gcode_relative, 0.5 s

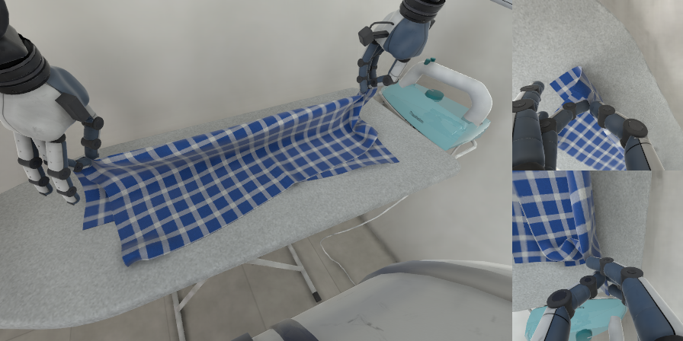R 579 -463 994, 23 0 -97, 97 1 23, 0, tips 0 2 143, 23 -6 144, 0 17 148, -23 21 145. L 579 111 994, 22 0 -97, 75 -64 17, 0, tips 0 -2 143, 23 -78 145, 0 -17 146, -23 -77 145. Camera 217 -30 1262, 61 -26 -75, -38 -92 0

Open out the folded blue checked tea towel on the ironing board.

T1 G91 G1 X63.4 Y0.3 Z-47.7 A-0.2 B5.0 C0.0 S0.0
T2 G91 G1 X63.3 Y0.3 Z-48.6 A0.0 B5.0 C0.0 S0.0
